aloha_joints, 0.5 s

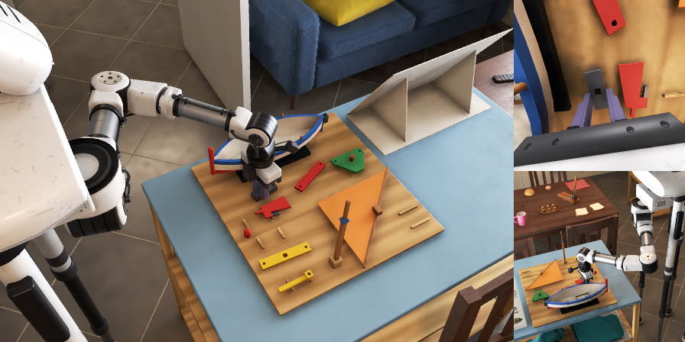R joints -75 84 100 120 -80 -85 -54, 639 101 33, 0 1 -100, 14 -99 -1, 26. Torso joints 679. Base. Camera 243 -633 1073, 30 58 -76, 88 -47 -1
[-1.304, 1.468, 1.741, 2.099, -1.392, -1.481, -0.950, 0.23, 0.679, 0.000, 0.000, 0.000]

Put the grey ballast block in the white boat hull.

[-1.298, 1.510, 1.652, 2.106, -1.472, -1.536, -0.950, 0.13, 0.679, 0.000, 0.000, 0.000]
